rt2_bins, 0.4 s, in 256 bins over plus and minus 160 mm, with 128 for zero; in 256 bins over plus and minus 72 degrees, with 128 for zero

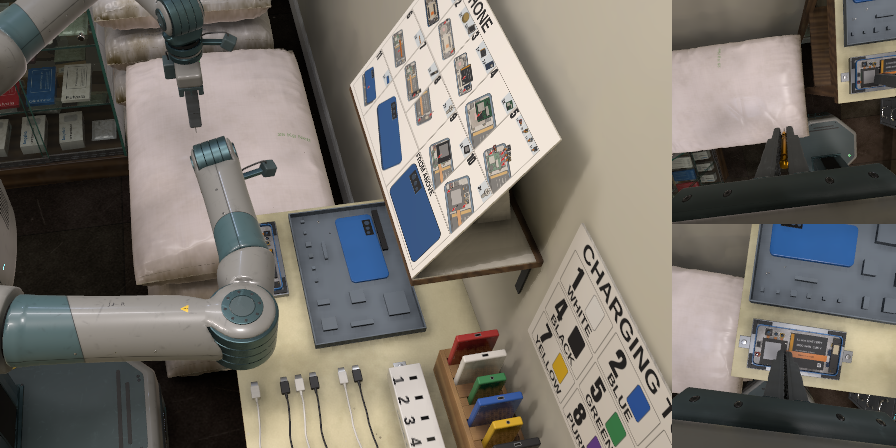R 542 32 31, 17 -1 -99, -1 -100 0, 3. L 474 293 142, 0 0 -100, 0 -100 0, 10. Base. Camera 474 -846 1219, 17 59 -79, 98 -21 5

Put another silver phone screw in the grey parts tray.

0 129 128 132 128 128 128 243 128 128 128 128 128 128 255 128 128 128
